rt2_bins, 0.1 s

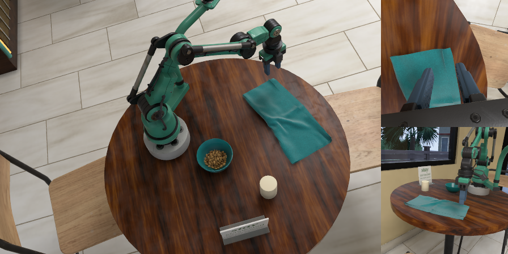R 202 343 827, 0 0 -100, 44 90 0, 31. Camera 560 -387 1866, -39 35 -85, 84 52 -17

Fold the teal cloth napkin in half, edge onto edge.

0 127 127 118 128 128 128 161
